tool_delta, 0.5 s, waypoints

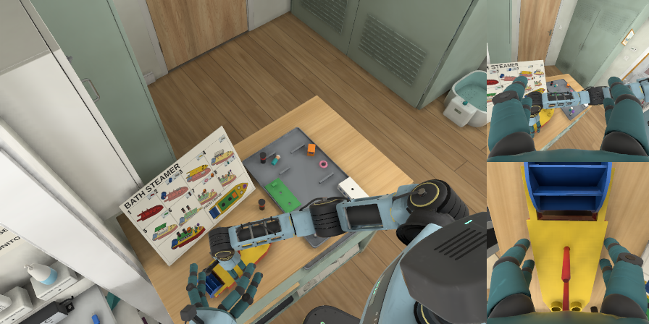R -115 1198 350, 2 100 1, -69 0 72, 108, tips 19 -63 131, 19 61 132, -19 60 133, -19 -63 131. L -82 748 198, 20 18 96, 92 -38 -12, 112, tips 19 66 131, 19 -66 131, -19 -66 131, -19 66 131. Base. Camera 1241, -5 85 53, 100 6 0

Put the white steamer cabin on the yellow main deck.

R500500483500500500504t500497500i500504499m500506499r500497500 L500500500500500500500 B500500500
